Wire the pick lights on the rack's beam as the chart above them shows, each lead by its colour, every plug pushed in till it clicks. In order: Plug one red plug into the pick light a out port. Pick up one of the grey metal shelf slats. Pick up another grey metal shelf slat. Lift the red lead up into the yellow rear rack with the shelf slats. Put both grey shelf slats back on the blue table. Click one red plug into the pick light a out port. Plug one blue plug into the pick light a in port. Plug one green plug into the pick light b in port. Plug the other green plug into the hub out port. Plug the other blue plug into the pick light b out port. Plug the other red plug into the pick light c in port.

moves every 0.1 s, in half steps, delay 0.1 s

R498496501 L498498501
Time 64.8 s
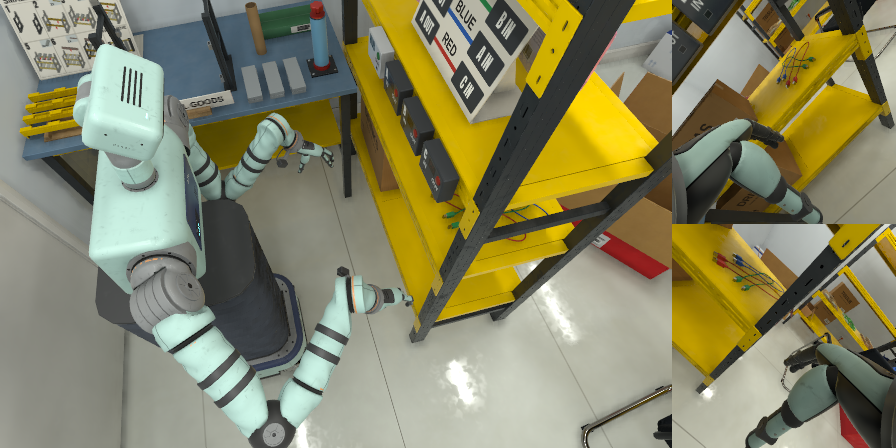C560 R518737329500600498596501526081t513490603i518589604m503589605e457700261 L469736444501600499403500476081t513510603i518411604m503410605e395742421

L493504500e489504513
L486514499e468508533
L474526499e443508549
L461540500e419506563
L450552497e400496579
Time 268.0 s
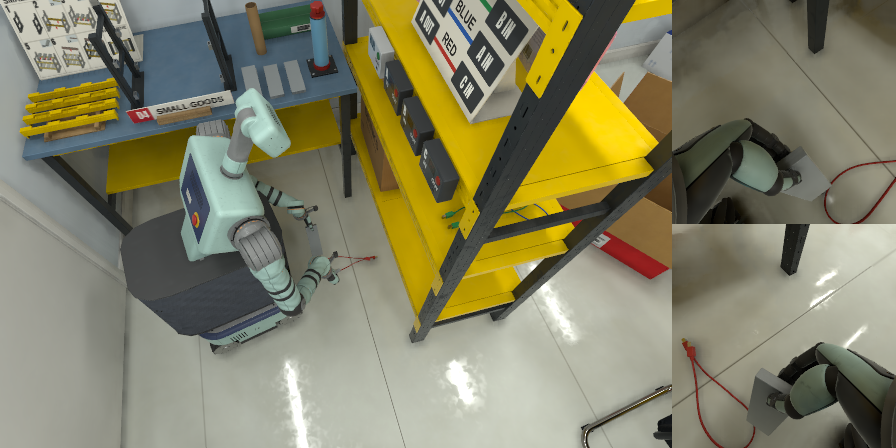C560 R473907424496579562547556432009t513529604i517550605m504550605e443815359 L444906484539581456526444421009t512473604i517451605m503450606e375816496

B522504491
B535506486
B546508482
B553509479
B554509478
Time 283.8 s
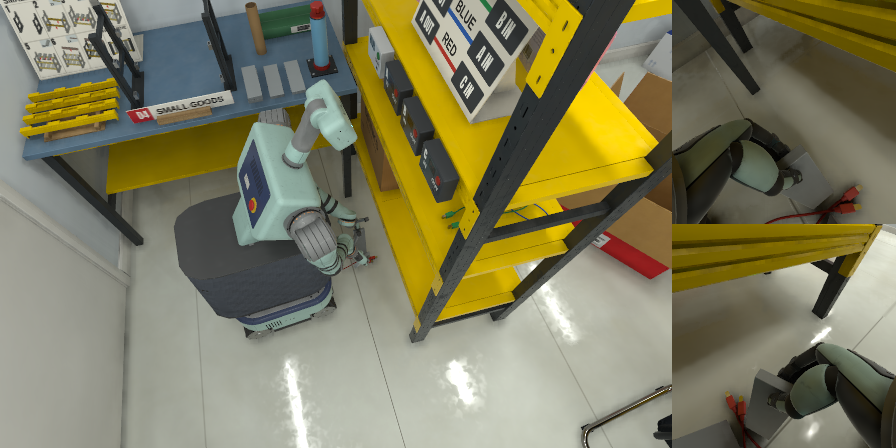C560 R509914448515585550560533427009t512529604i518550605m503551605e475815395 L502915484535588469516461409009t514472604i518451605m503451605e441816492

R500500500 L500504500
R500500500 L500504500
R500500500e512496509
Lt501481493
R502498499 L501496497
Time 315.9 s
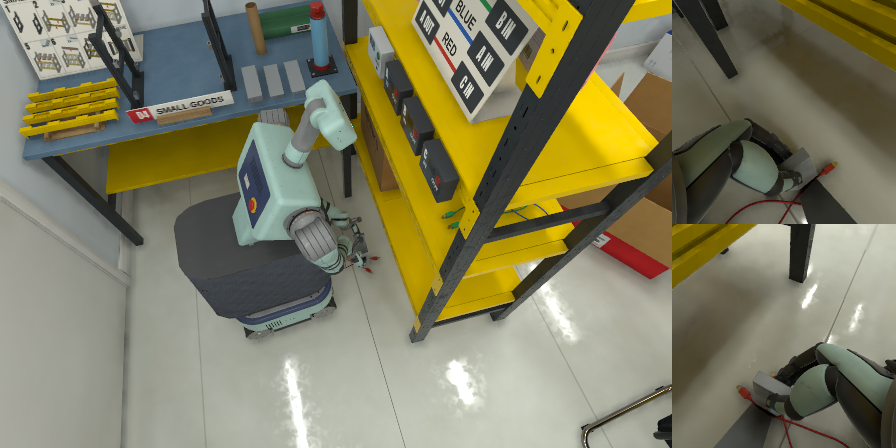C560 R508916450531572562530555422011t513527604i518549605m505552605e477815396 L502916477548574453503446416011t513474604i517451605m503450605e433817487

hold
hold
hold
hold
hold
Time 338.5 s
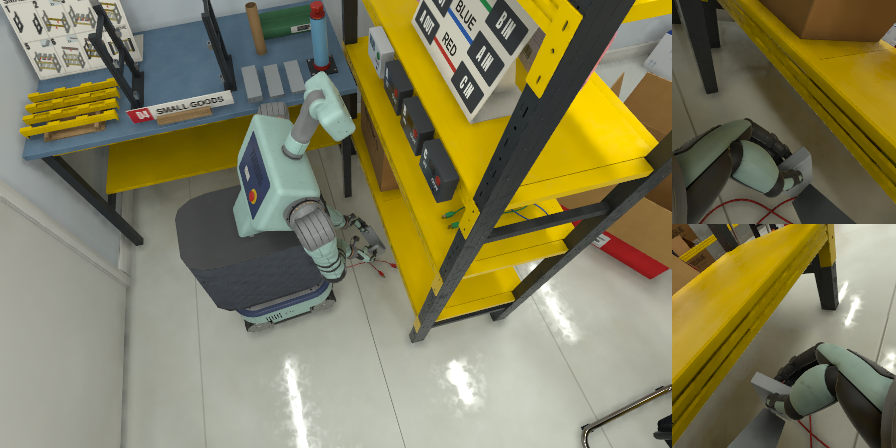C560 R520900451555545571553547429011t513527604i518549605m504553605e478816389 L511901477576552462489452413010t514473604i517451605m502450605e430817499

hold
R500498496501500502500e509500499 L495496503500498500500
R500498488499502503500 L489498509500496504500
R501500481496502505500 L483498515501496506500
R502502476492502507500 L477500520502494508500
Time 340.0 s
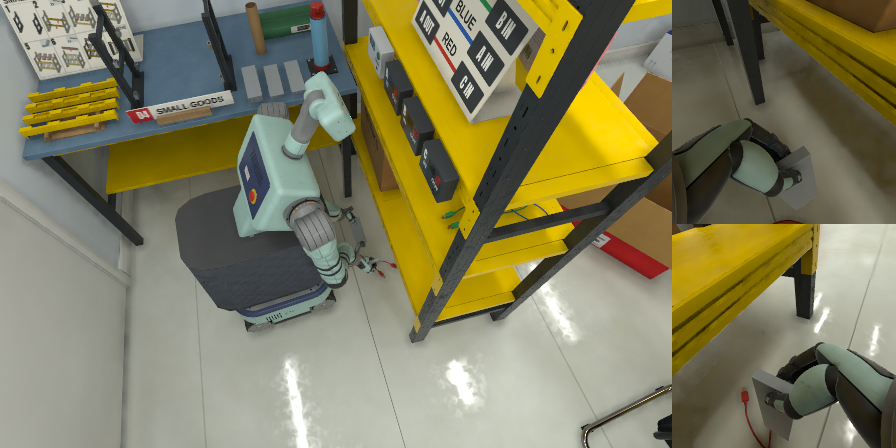C560 R519908438546567558541542419009t515528604i518550605m504551604e480816384 L496907494563574477516459410009t513472604i517451605m505450605e422817501

R492514493495498515500 L482518524496500516500
R492514493495498515500 L483520526494500517500
R494514497495500512500 L488518523493500516500
R495514499496500509500t500518493i500487495m500493497 L490516519494500513500
R495510496498500508500 L490512515497500511500
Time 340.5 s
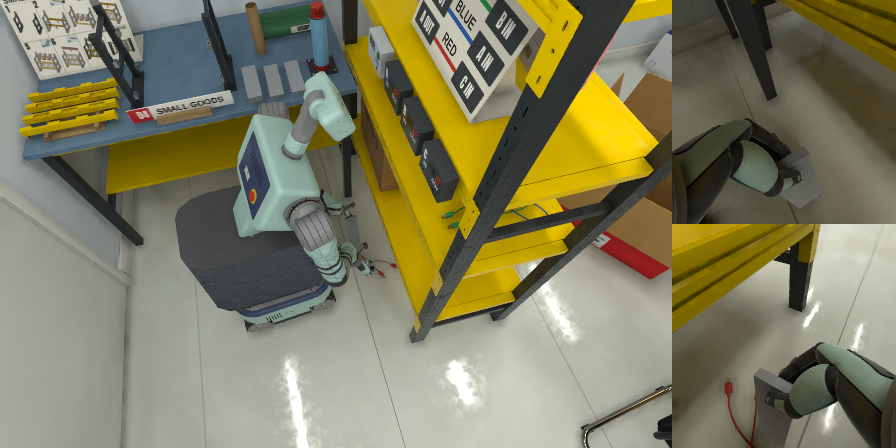C560 R516913437537575555536543418009t515529604i516551605m504550605e480816385 L492913500551582473523457413009t513472604i518451605m505450605e425816507

R495504496499500505500 L493506508500500507500
L498500504
hold
Rt499518493
hold
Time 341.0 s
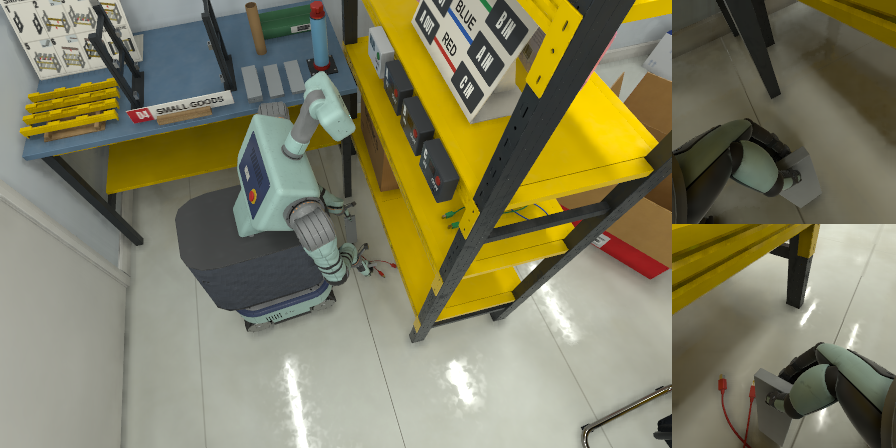C560 R515915436534576555535544417009t515529604i516550605m503550605e481816386 L490915502547584472524457413009t513472604i518451605m505450605e427816508

Lt502481493
R500500500499500498500 L500500500
R497502499498498497500 L500502500
R496506498499498494500 L498504501
R496510498499498491500 L498506501499500498500
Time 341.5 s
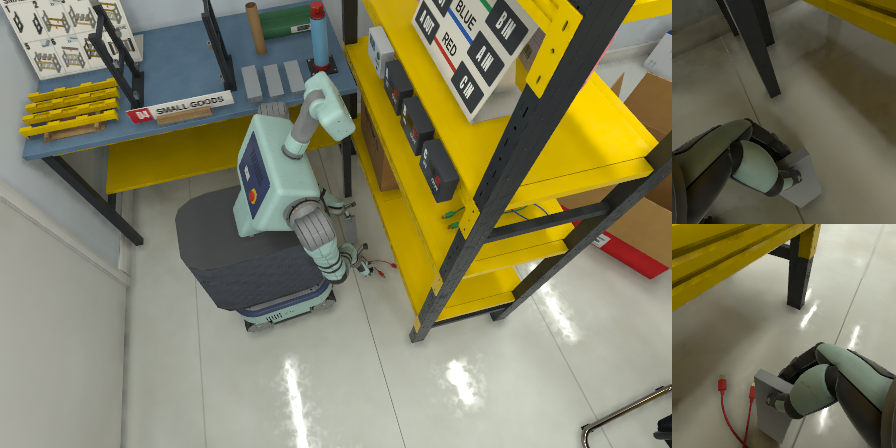C560 R515916436535576554536542417009t514529604i516550605m503551605e480816387 L490916502547584472524457413009t513472604i518451605m505450605e428816507

R496510498498496489500 L497508499
R495506499498496489500 L499508498501498497500
R496502500497496495500 L499506498
R497502499496496500500t499518493 L499504498
R500500500496496505500 L499502498499502503500
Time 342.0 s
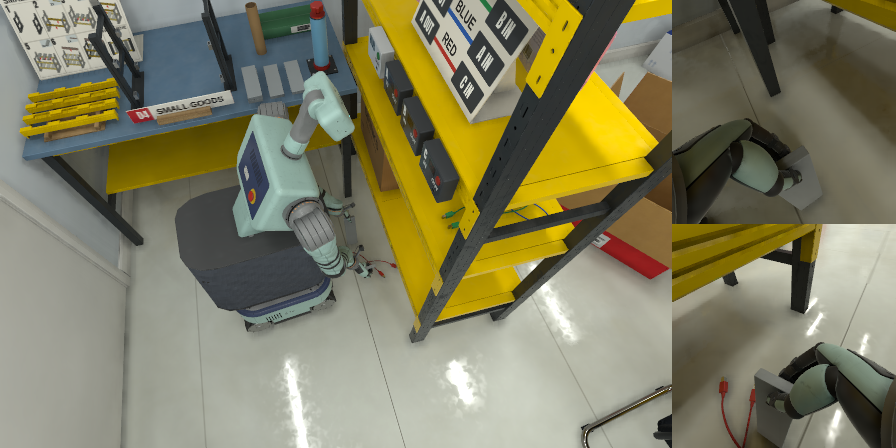C560 R515918436539574554542538418009t514529604i516550605m503550605e478816393 L490918502549583473525457413009t513473604i518451605m505451605e429816506

R500500500496496509500 L501502497497504506500
R501498502495494512500 L502500496496504509500
R501498502495494512500 L502500496498504508500
R500498500495496512500e517500493 L499500498498506508500
R497498499495494512500 L496500498496506509500
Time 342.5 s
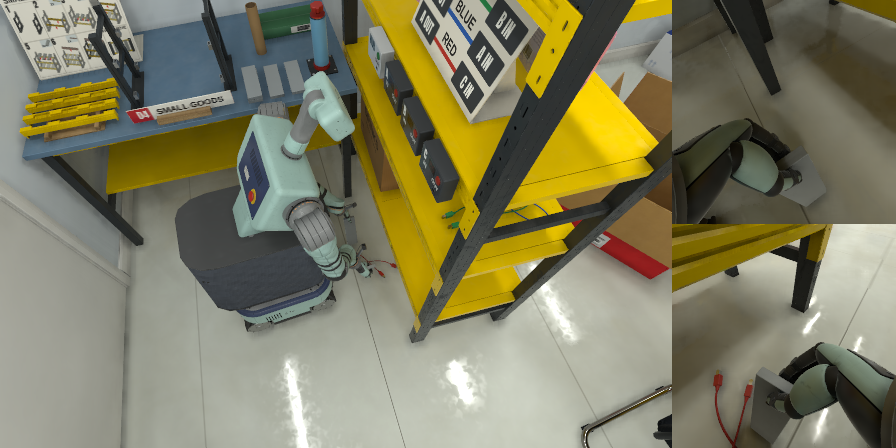C560 R514918435530580552543538418009t514529604i516550605m503550605e480816391 L490918502543585470524457413009t513473604i518451605m505451605e430816507

R496496500495494512500t498518493 L493498495498506508500
R495496499495494512500 L490498494500506507500
R495496499495494512500 L488498495499504505500t502480492
R495494499494494510500 L487498494498504504500
R494494497494492510500e496500493 L487500494499504503500
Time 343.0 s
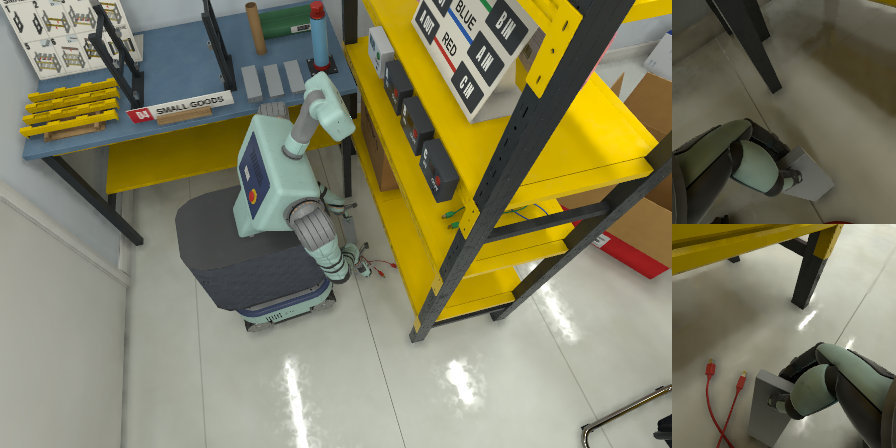C560 R513918435518585550543539418009t511529604i516550605m503551605e483816388 L487917501536587466523457413009t513473604i518451605m505451605e429816509

R491496496496492509500 L490500494499504503500
R488496495495494507500 L490500494499504503500
R488496495495494507500e492502493 L489500493501504502500
R487496494495494507500 L487500494500504500500
R487496494497494506500e488500495 L487500494500504500500
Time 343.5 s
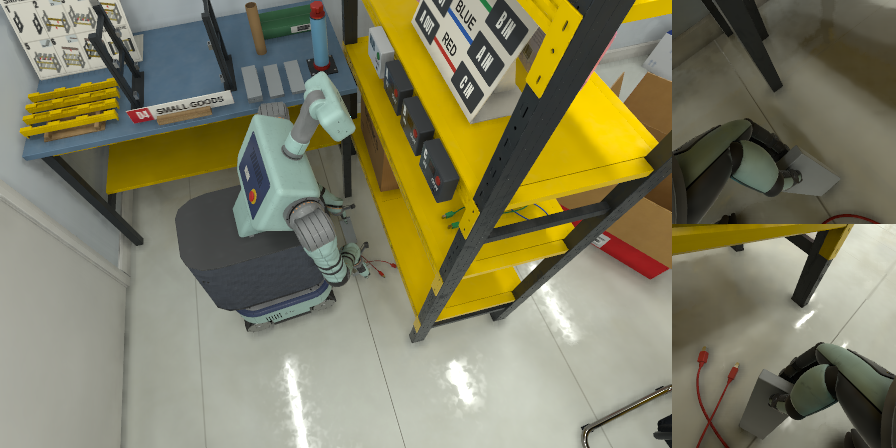C560 R509918434508588547545539420009t511529604i516550605m503551605e481816385 L485917500533588465520458412009t513473604i518451605m505451605e427816509

R488496495498494504500 L490500494
R489496497498496504500t502517494m501491496e488502500 L490500494500502500500
R491498496498496504500 L493502495500502500500
R495498499 L495502496500502500500
R497498499e491502505
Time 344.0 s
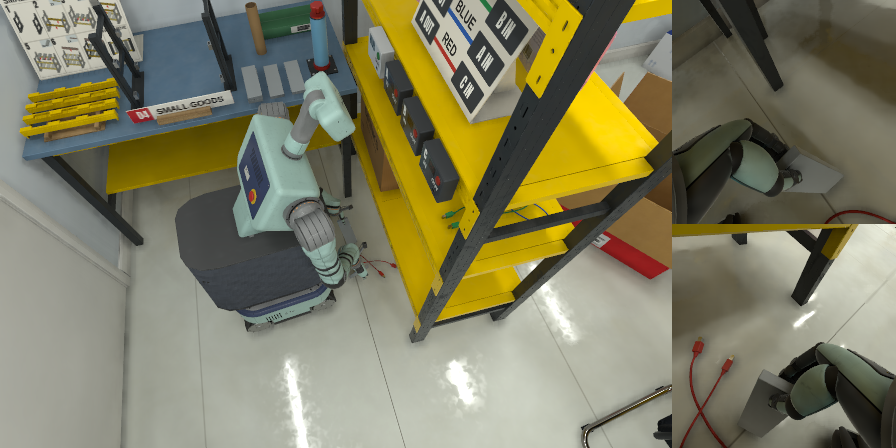C560 R507918432502589545547539421009t511529604i516549605m504551605e478816384 L482917500533588465518458411009t513473604i518451605m505451605e425816509

hold
Rt503518493m500492496
hold
hold
R500496500499502498500 L499500498
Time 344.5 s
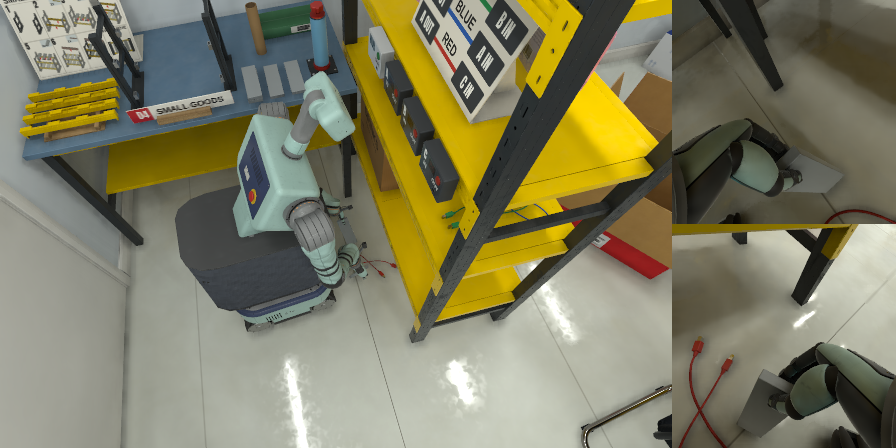C560 R506918432502589545547539421009t511529604i516549605m504551605e477816384 L482917500533588465518458411009t513473604i518451605m505451605e425816509

R501494497499504498500
R501492497500506500500 L498498497500500500500t503480492m499508497
R502492496502508499500 L498496497
R501492495501512497500 L498494497
R502492496501512497500 L499492498502500499500
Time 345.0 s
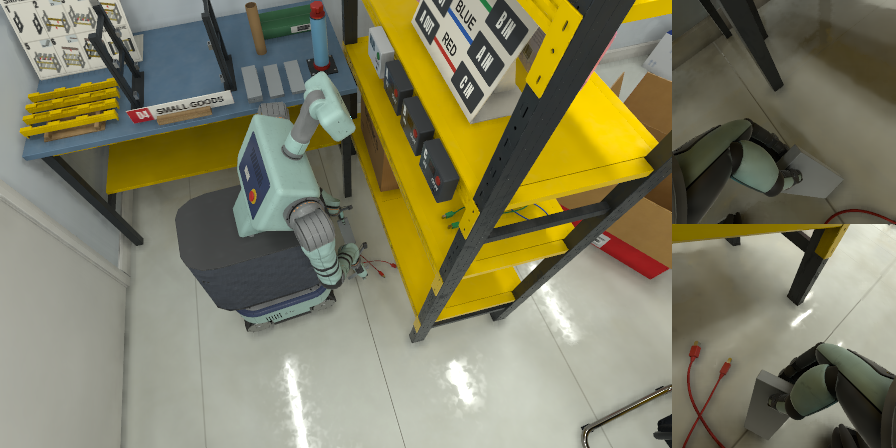C560 R507917432506589545543538418009t511529604i516549605m504551605e477816383 L482917499533588465518458411009t514472604i518451605m504451605e424816509

R503492498501512497500 L499492498
R502492496501514497500t504518493 L499492498
R503492498501514497500 L499492498
R506494499501512497500 L497492499502500499500
R506494499501512497500
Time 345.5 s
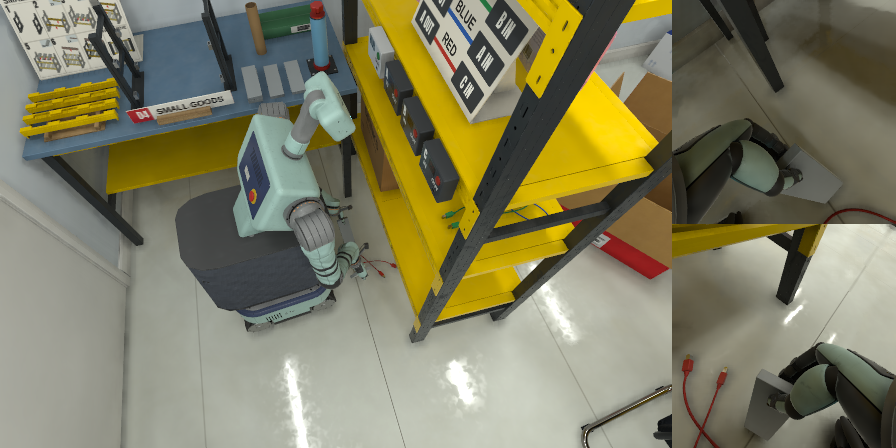C560 R508915431514589544533538414009t512528604i516549605m504550605e475816383 L482916499534588466518459411009t515472604i517450606m503451605e423816510

R506494499501512497500 L500494500
R507496500501510497500 L500494500502498499500
R509498504501508497500 L499492498
R515498505499506498500
R519498505500502500500 L499494498t500481493m500507497
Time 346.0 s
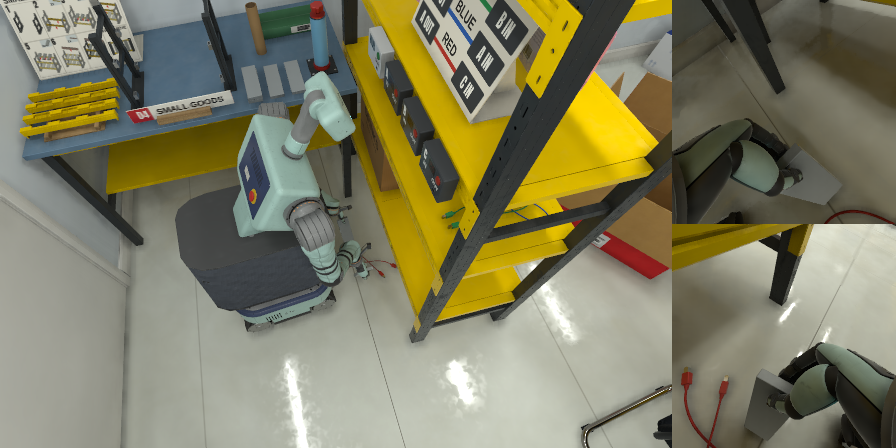C560 R511915432520588543526537411009t512528604i516549605m504550605e476816386 L482914499534588468519460410009t515472604i517450606m503451605e422816509

R517498506
R515500505 L498494497
R509508504
R503514501 L498494497
R500510500499498503500 L499494494
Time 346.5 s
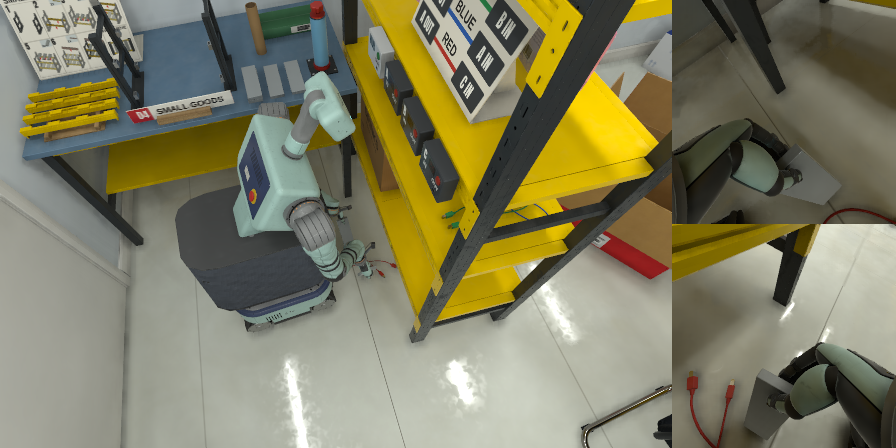C560 R515917433520588543526537411009t512528604i516549605m504550605e478816390 L482914498534588468519460410009t514472604i517451605m503451605e422816509

R497504499497498506500
R496504500496496509500m500494498 L500496496
R496502500497494511500 L499494494
R493500500497494511500 L499494494
R489498497497494511500 L500496496
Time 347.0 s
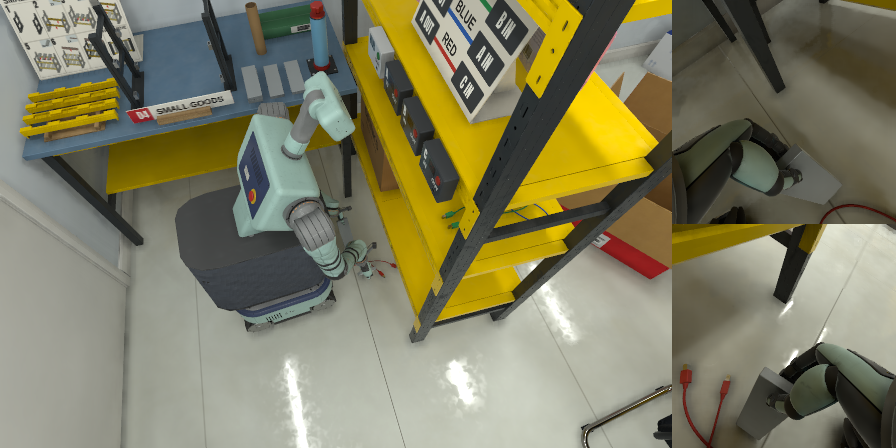C560 R514918433512590541526537411009t513528604i516549605m504550605e480816391 L481913497534588468518460410009t514472604i517451605m503451605e422816509

R485498495498492508500 L500496496
R483498494500492504500 L498494497
R482498492499494503500 L498494497
R482496492498496501500e498500489 L501494497
R483496494500496500500 L501494497
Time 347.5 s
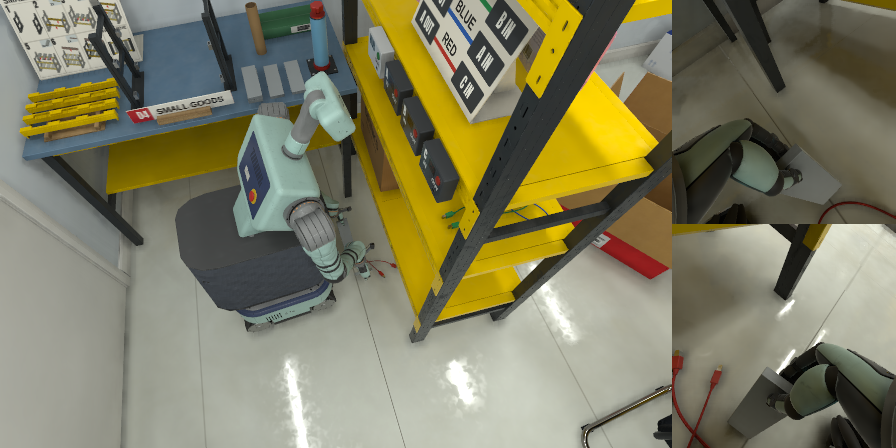C560 R510918431505591540530537412009t513528604i516549605m504550605e479816389 L481913496534588468519460410009t514472604i517451606m503451605e421816508

R486496496502496499500 L499496498
R489496497 L499496498
R491498496500498500500
Lt499481492i500512495
hold
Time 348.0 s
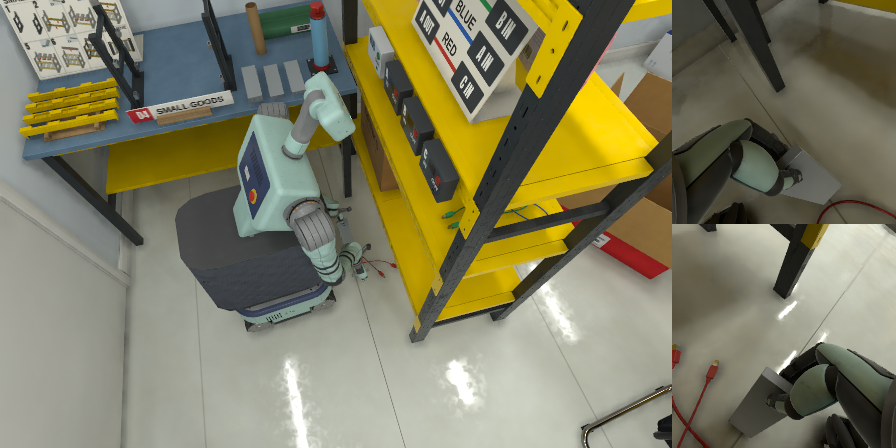C560 R507918430505591541532537413009t513528604i516549605m504550605e477816386 L481913495534588468519460410009t514472604i517451605m503451605e421816508

hold
R499494505499500498500
R495492512496500498500
R492492518494500497500
R490492522493500495500
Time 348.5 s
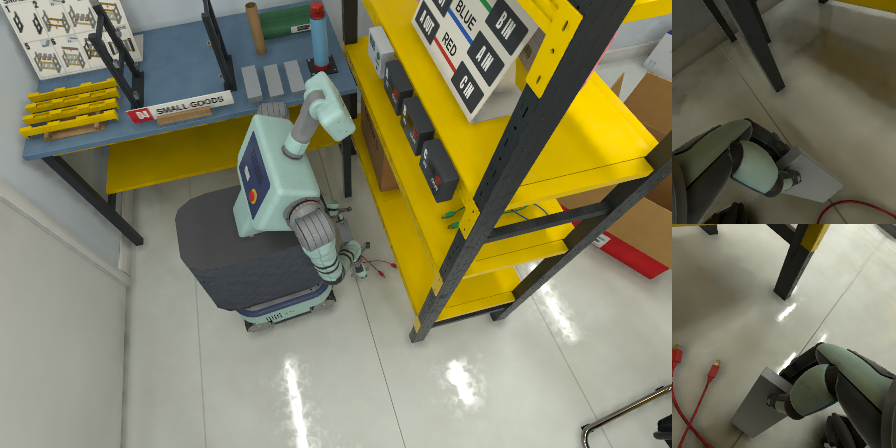C560 R506918432506592539533535412009t513528604i516549605m504550605e477816387 L481913495534588468519460410009t512473604i519451605m503451605e421816508

R491492524490500494500 Lt502480493i498510496m501508496
R489490525489500493500
R489492520489500493500
R490494515489500493500
R492496509489500493500
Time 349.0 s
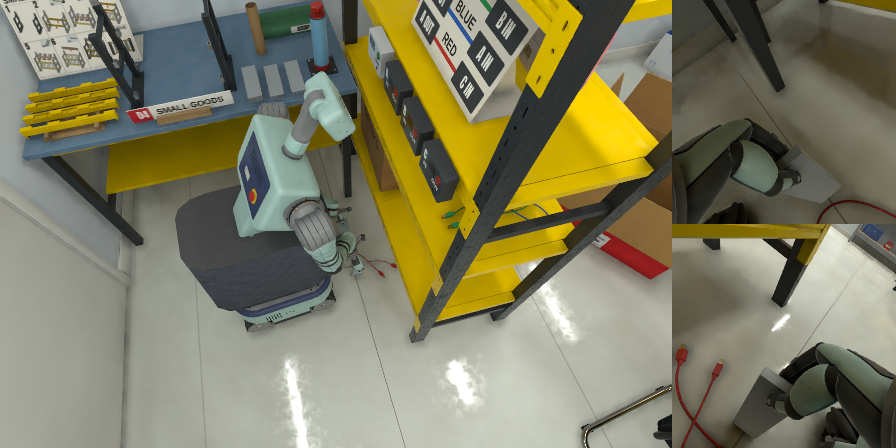C560 R504916437512595529534524409009t513528604i516549605m504550605e476816397 L481913495534588468519460410009t512472604i517451605m503451605e421816508

R493496504490500494500t501518493
R493498500
R494502497497500502500
R494502497497498506500
R497500499497498511500
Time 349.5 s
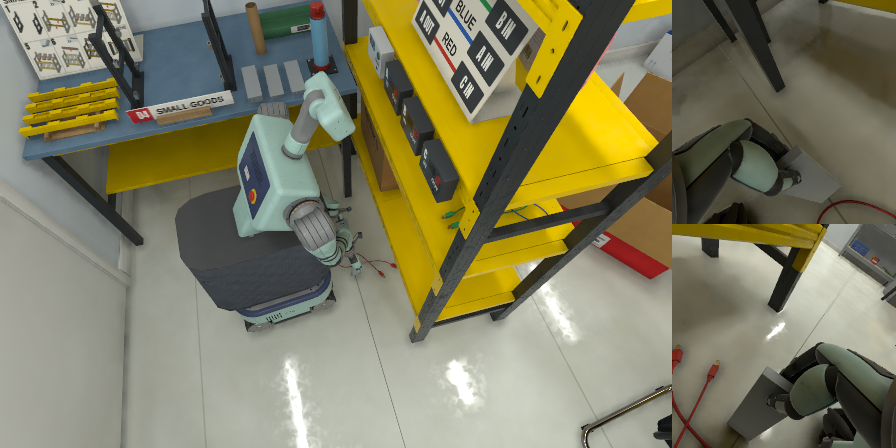C560 R502917438514596523535517408009t513528604i516549605m504550605e476815403 L481913495534588468519460410009t512472604i517451605m503451605e421816508

R497498499496498514500
R496498498495496512500
R496498498495496512500
R496498498495498512500
Lt503481493i500511496
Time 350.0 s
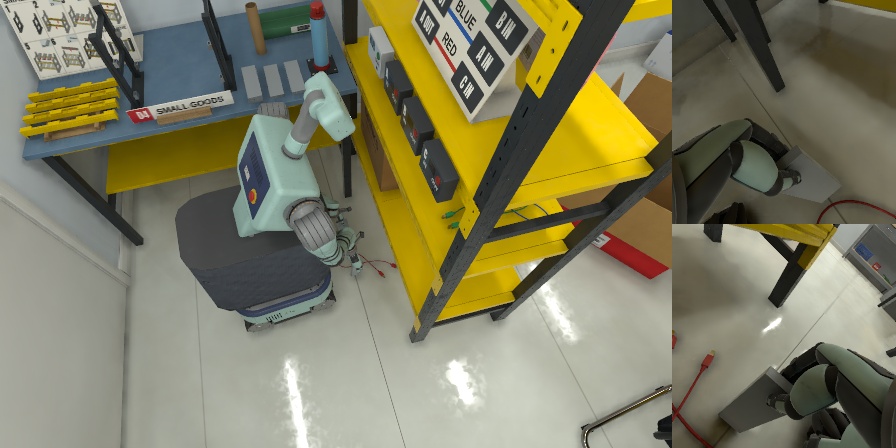C560 R501917437502598520536517408009t513528604i516549605m504550605e477815404 L481913495534588468519460410009t512472604i517451605m503451605e421816508

R499498498499500505500
hold
hold
hold
Le511500510
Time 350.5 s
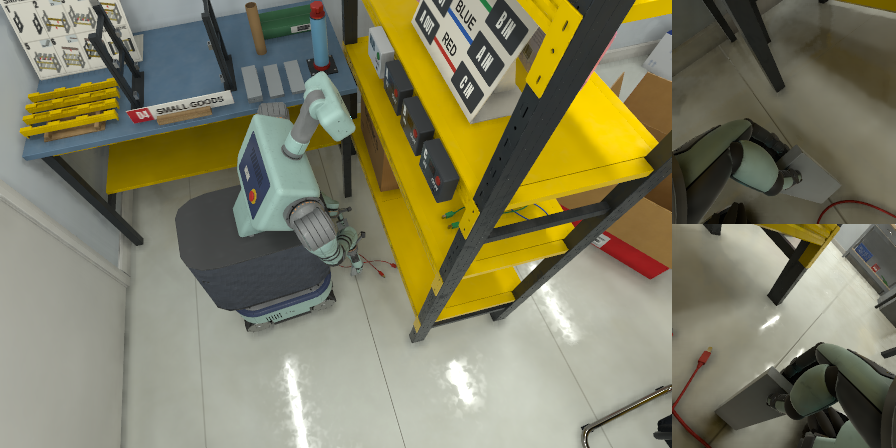C560 R501916437499598518535518408009t513528604i516549605m504550605e478815404 L481913495534588468519460410009t513472604i518451605m504451605e421816508

Ri501487494 Le517498520
Le519498524
R499496498 L499496498
R501494495503500498500i499489496 L499496494502500499500e506502506
R507488492507500496500 L497492490
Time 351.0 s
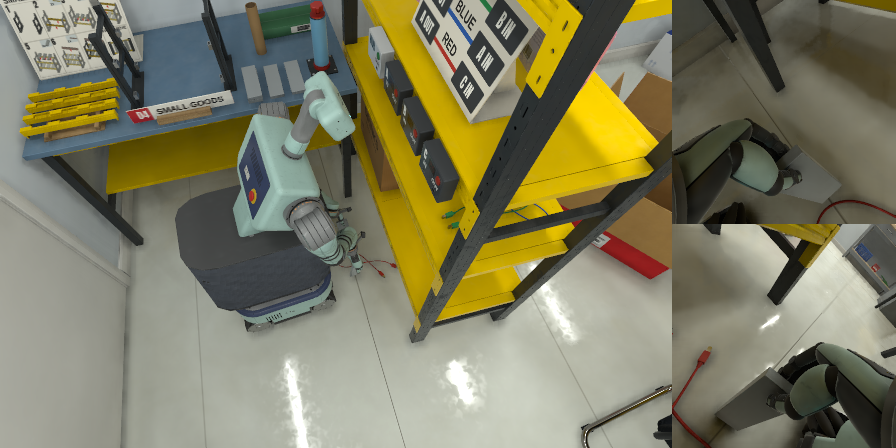C560 R501916437499598519535518408009t513528604i519549604m504550605e478814404 L481913495534588468519460410009t513472604i518451605m504451605e424816512

R510482489508500493500 L497490488502498496500
R515480489509500492500e505502458 L495490484
R518480487512500493500 L493492481504498495500
R522482490513502490500 L497492479504498495500
R522484494515502489500 L498492476504498495500
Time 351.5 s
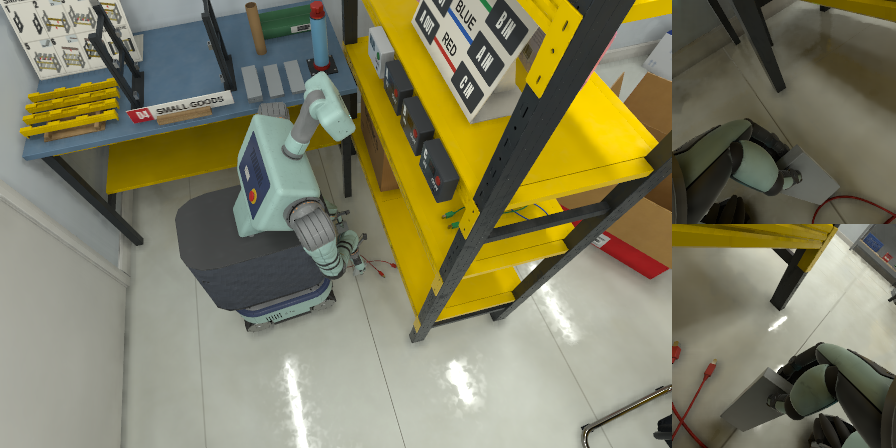C560 R505912434506596528537524410009t513528604i519549605m504550605e478816392 L480911491538588471519462409009t513472604i518451605m504451605e422816510

R521486497513500490500 L499494478504500495500
R522490499511500491500 L501496478502500496500
R525496504511500491500 L503498477
R533498509511500491500 L504498475502498499500
R538498513511500491500 L504498475
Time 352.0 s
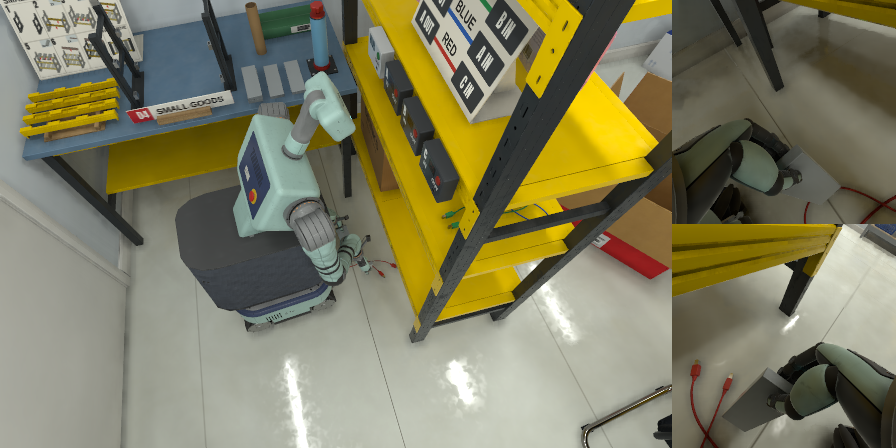C560 R512911435514591538538531413009t512528604i519549605m504550605e478816386 L481911485541588474518464408009t513472604i518451605m504451605e423817505

R540498514508498491500 L505498476502500499500
R540498514508498491500 L504498479
R537500511508500491500t503518493 L502500483e519500493
R527502507508500491500 L499504487
R518504503508498493500 L500506493e521500497
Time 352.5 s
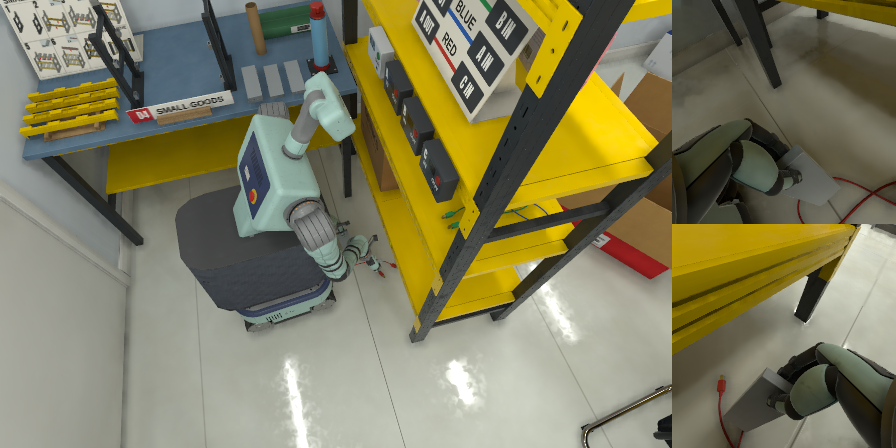C560 R524912439521586546542534416009t513528604i519549605m504550605e481816390 L482912479541588475518465408009t513472604i518451605m504451605e426817501

R508510502506498494500 L501510497
R504518502 L502516499
R501518502 L499514498500500500500
R500514500 L499508498
R500508500 L500502500
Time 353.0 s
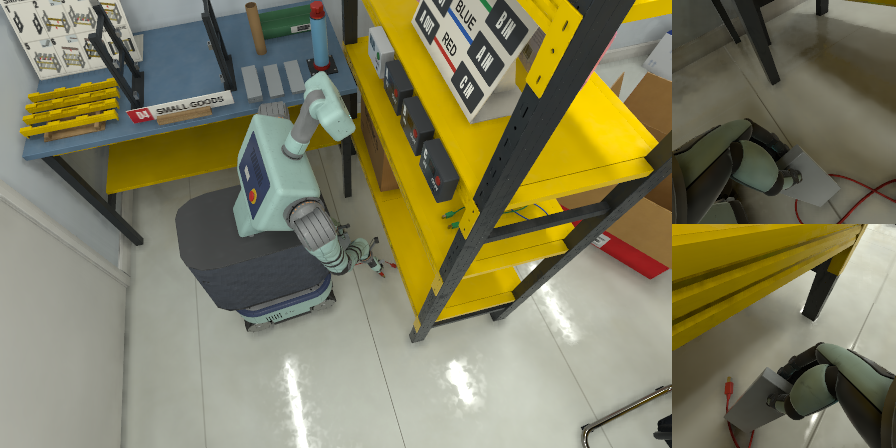C560 R526916440524584549544536418009t513528604i519549605m504550605e483815396 L482916478541588475519465408009t513472604i518451605m504451605e431817498

hold
hold
hold
R499496498
L500498500
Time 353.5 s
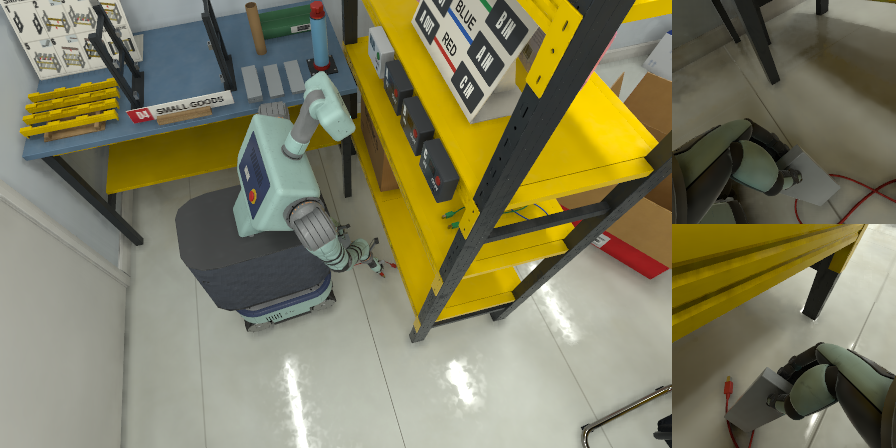C560 R526918440524584549544536418009t513528604i519549605m504550605e483815398 L482916478541588475518465408009t513472604i518451605m504451605e432817498

R499498498 L500500500
R500500500 L500502500
hold
Rt504518493i498488495
hold
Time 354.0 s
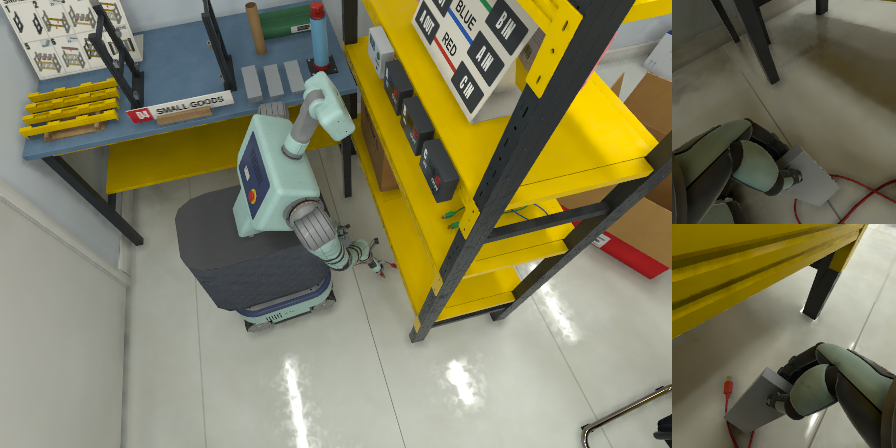C560 R526918440524584549544536418009t513528604i519549605m504550605e483814400 L483917478541588475518465408009t514472604i518451605m504451605e432816497

hold
B499500500
B492499500
B480497500
R497494499 B467495500
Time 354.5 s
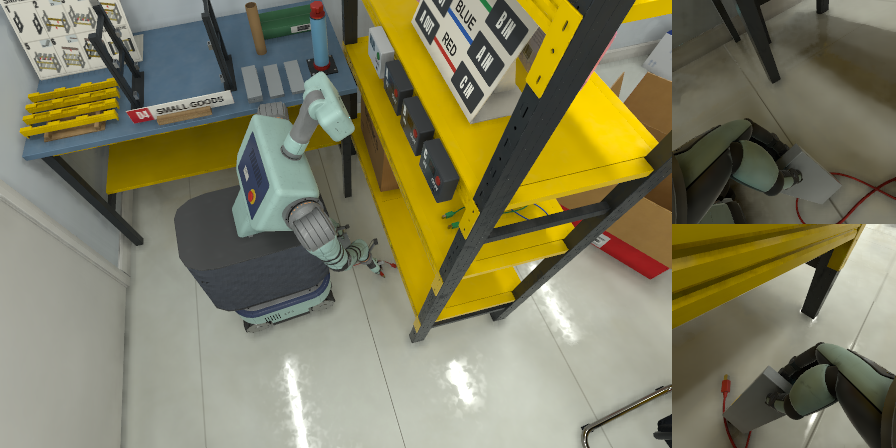C560 R524919439523584549544536417009t514528604i518549605m504550605e482814399 L480917477541588475518465408009t514472604i518451605m504451605e431816497

B457493500
B448492500
B442492500
Rt501518494 B440491500
B441491500
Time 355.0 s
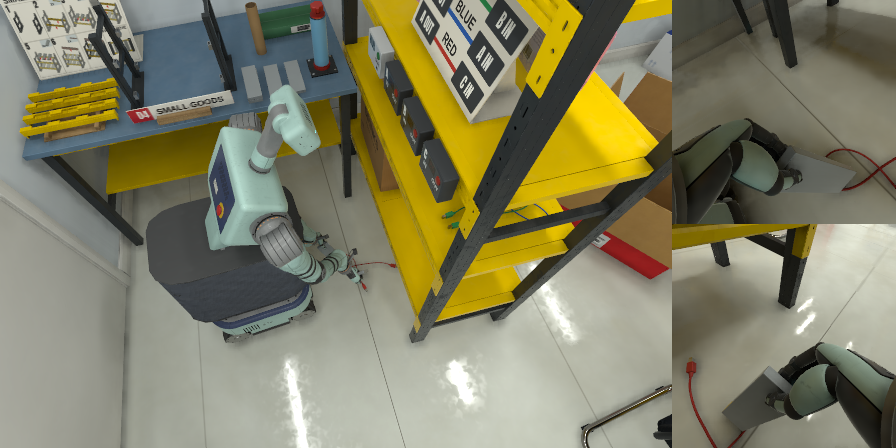C560 R499918426524584549544536418009t514528604i518549605m504550605e460814387 L456917464541588475518465408009t514472604i518451605m504451605e409817485

B445492500
B452493500
Lt501480492i499512495m500506497 B462494500
B474496500
B486498500
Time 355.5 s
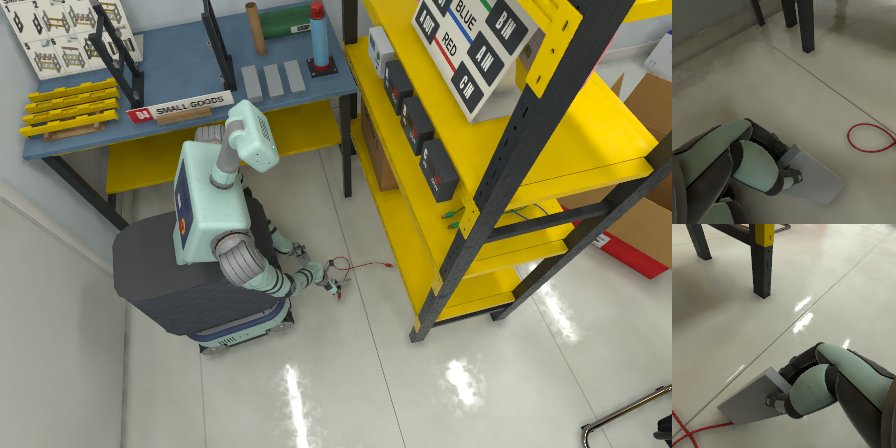C560 R476918413524584549544536418009t514528605i518549605m504550605e435814374 L432917451541588475518465408009t513472604i517451605m503451605e384816471

L500498500500500500500
Rt502519493m500495498
hold
hold
R497496499500500500500
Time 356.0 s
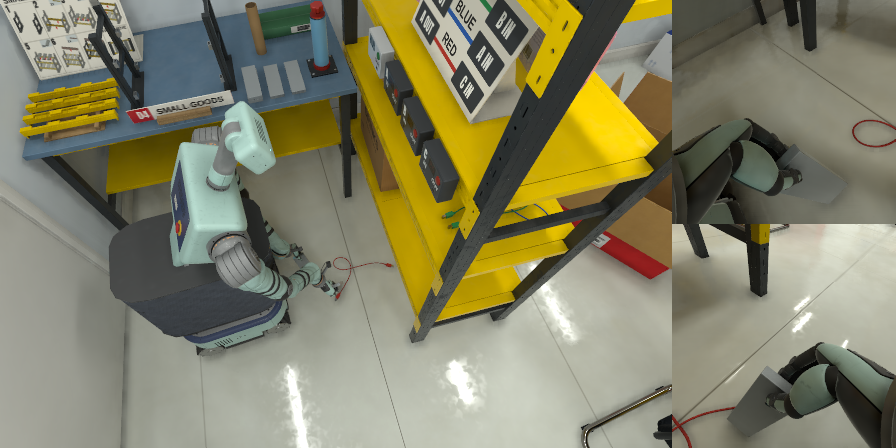C560 R474918412524584549544536418009t514528605i518549605m504549604e431814372 L430917451541588475518466408009t513472604i517451605m503451605e380816470

hold
R500496500
hold
hold
R500494500 L500494500
R500486500 L500488500
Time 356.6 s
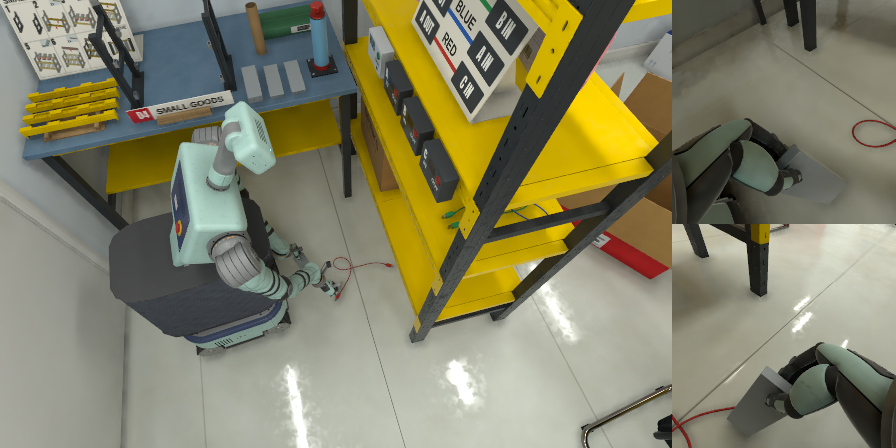C560 R474918413523584549544536418009t514528605i518549605m504549604e431814372 L430917450541588475518466408009t513472604i517451605m503451605e381816470

R499476498 L498480501
R497470499 L497470499
R497468499 L498468501
R497478499502496503500 L501480502496498500500
R496492500501494506500 L505492504494496501500
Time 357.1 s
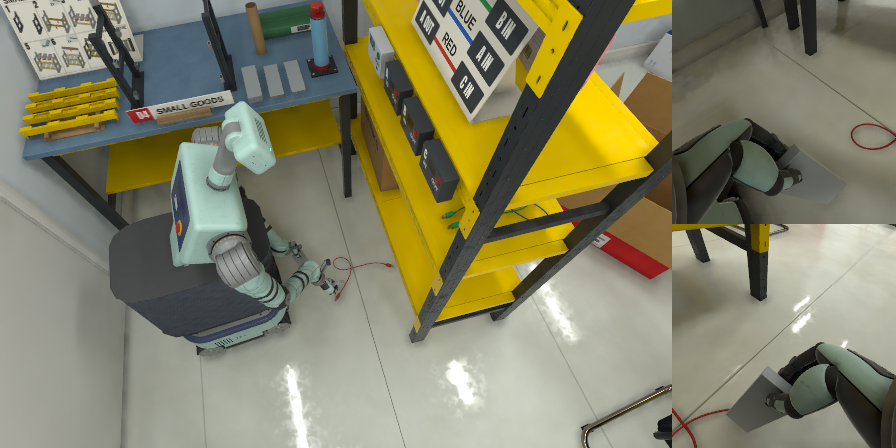C560 R474912412523584549544536418009t514528605i518549605m504549605e430815364 L430911451541588475519465408009t513472604i517451605m503451605e376817473

R492498502502492508500 L508498507492494502500
R487496505502492508500t501519492m500496498 L512498512492492502500
R481496507502492508500 L516498516490492503500
R476498507503492510500 L521500520490492503500
R472500507502492511500 L525504523490494503500t500481492m501506498
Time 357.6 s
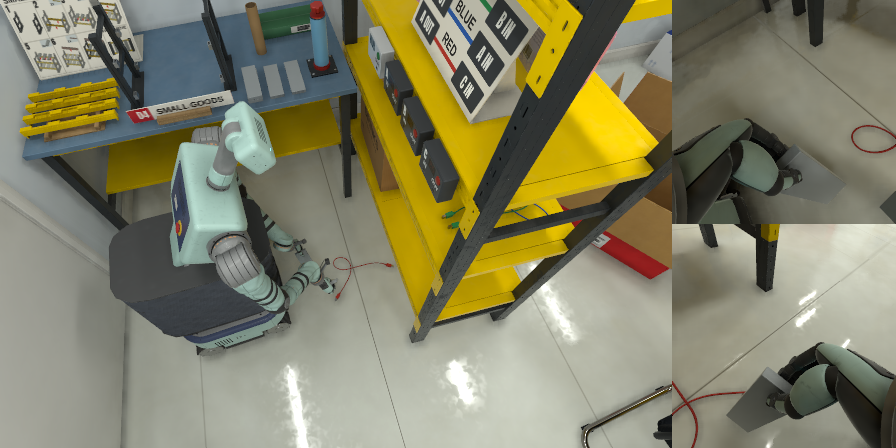C560 R470912414512585552547541422009t513528604i518549605m503550605e429816361 L434912453540587471526458413009t513472604i517451605m503451605e377817476

R470500508501492509500 L524504525492494502500
R474500506501492506500 L522502522494494501500
R480500505503494505500 L516500516494496501500
R489498504 L508498509
hold
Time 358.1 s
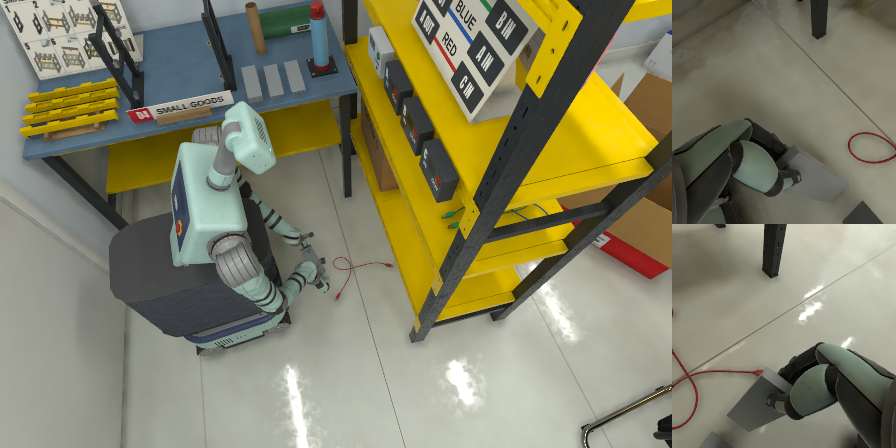C560 R463913416503584553549545425009t513528604i518549605m503550605e428816360 L439913459540585467531453417009t512472604i517451605m504451605e382816478

hold
hold
R499498498 B501497502
B503489509
B506478519
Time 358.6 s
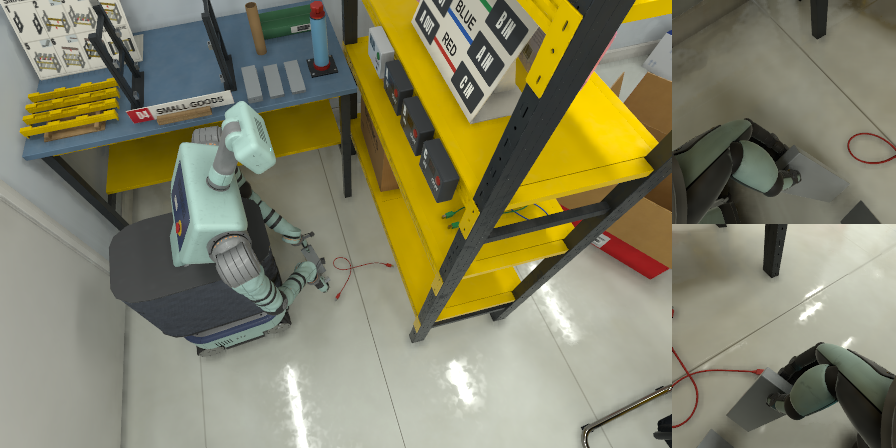C560 R463913416503585553549545426009t513528604i518549605m503550605e428816360 L440913458540585467531453417009t512472604i517451605m504451605e382816478

R502496499500500500500 B509467528
B512457536
B514450543
Lt502481493 B516444548
B518441550
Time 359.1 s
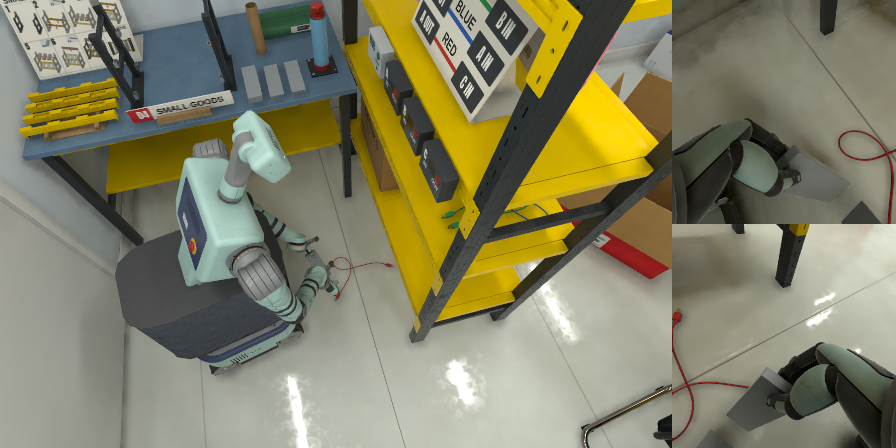C560 R474913411496585553559545433009t513528604i518549605m503550605e445816352 L446913450544585473542453422009t512472604i517451605m504451605e385816464

B518440551
B518441550
R497496499 B517444547
B514450542
B511459535
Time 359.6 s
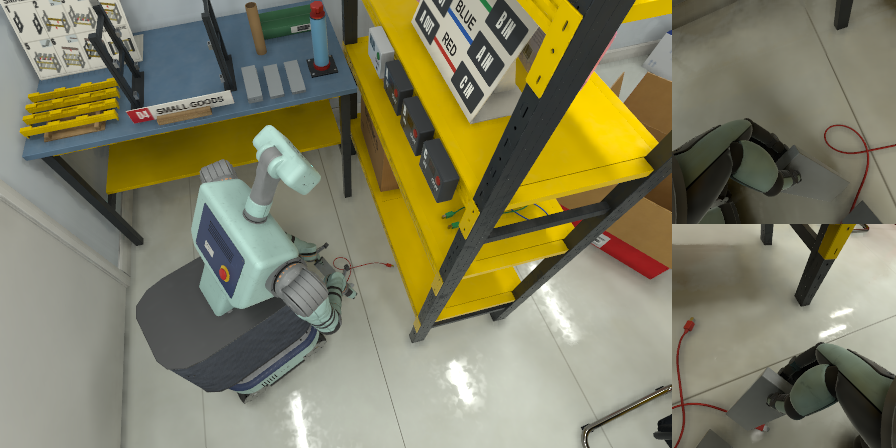C560 R492913407486585551570545445009t513528604i518549605m503550605e474816344 L456913440548586482556454432009t512472604i517451605m504451605e395816442

B509468527
B506479518
R500496500 B503490508
Ri499487494
hold
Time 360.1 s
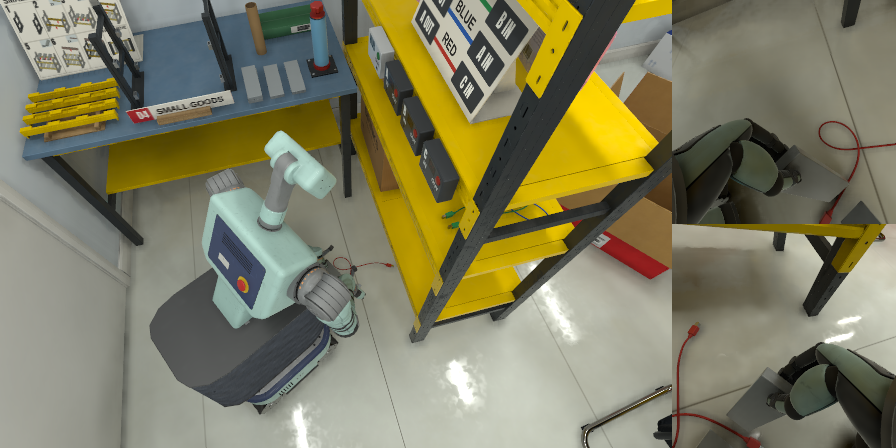C560 R499913406482585550574545450009t513528604i518549605m503550605e488816341 L461913437550586485561454436009t512472604i517451605m504451605e400816432

hold
hold
R501498502
L500498500498498501500
R500500504499500503500 L502500499498498504500t503481492
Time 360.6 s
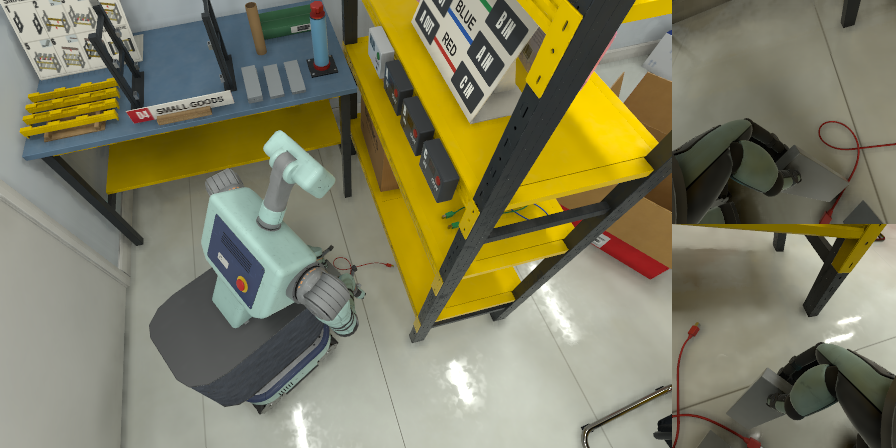C560 R499913407482585550574545450009t513528604i518549604m503550605e488816342 L461913437550586485561453436009t512472604i517451605m504451605e400816432

R500504507498500504500 L501500497496498505500
R500504507497500502500 L501502497496498505500
R501504506497500502500 L502502499496498505500
R501506506498500504500 L503502498494496506500
R499506505498500504500 L502504496494496506500
